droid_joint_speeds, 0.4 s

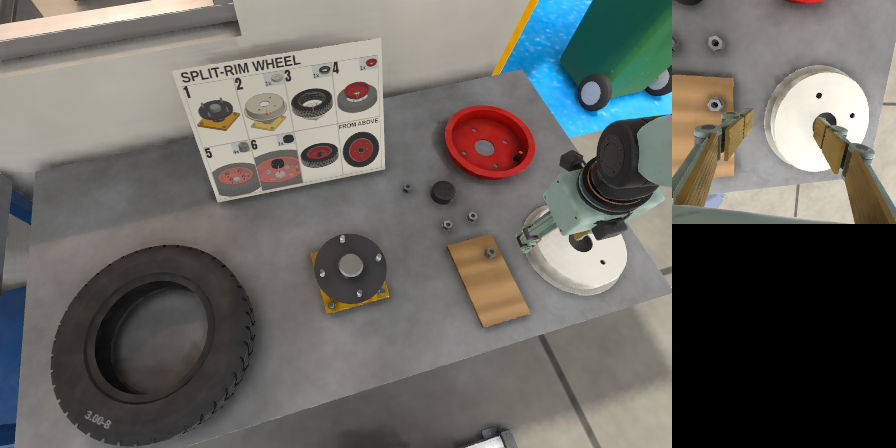R joints 49 30 114 -21 29 -11, 460 -585 887, -4 -22 -97, -34 -91 22, 96. Torso joints 6. Base. Camera 450 -39 1575, 35 -23 -91, -52 -85 1

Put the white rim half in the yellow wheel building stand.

[0.09, -0.01, -0.01, 0.09, 0.04, -0.35, 0.46, 0.000, 0.000, 0.000, 0.000]
